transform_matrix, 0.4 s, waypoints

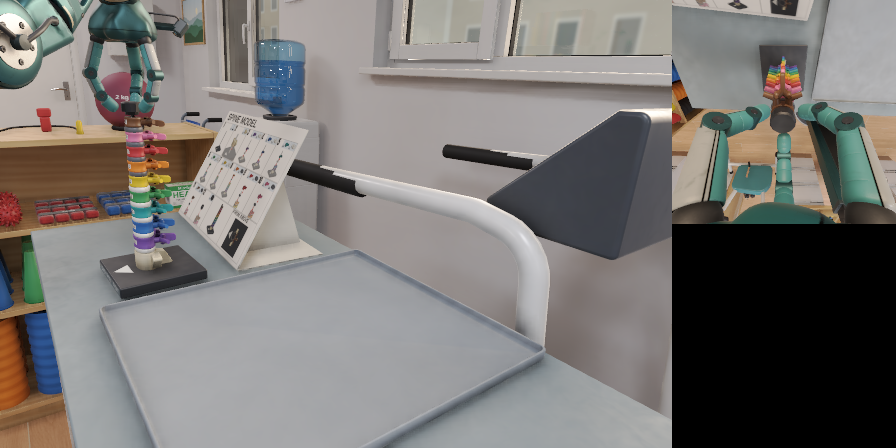R 443 390 1173, 0 0 -100, -46 -89 0, 38, tips 0 -28 153, 24 14 153, -23 14 153. Base. Camera 272 -439 1231, 55 77 -31, 82 -57 4
matrix: 0.890 -0.456 -0.004 0.443 -0.456 -0.890 -0.002 0.390 -0.002 0.004 -1.000 1.173; gripper: 0.038; thumb: 0.000 -0.028 0.153; index: 0.024 0.014 0.153; middle: -0.023 0.014 0.153
base: 0.000 0.000 0.000

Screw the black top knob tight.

matrix: 1.000 -0.022 -0.003 0.444 -0.022 -1.000 0.001 0.391 -0.003 -0.001 -1.000 1.172; gripper: 0.039; thumb: 0.000 -0.027 0.153; middle: -0.024 0.013 0.153
base: 0.000 0.000 0.001
